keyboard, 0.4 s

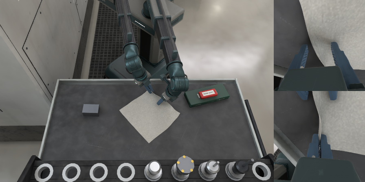R 79 969 647, 38 93 0, -75 30 -59, 2. L 142 975 589, -19 95 23, -77 0 -63, 44. Camera 996, 0 83 55, 100 0 0

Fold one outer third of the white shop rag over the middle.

R> x2 L> a3 s9 i1 l2 x35
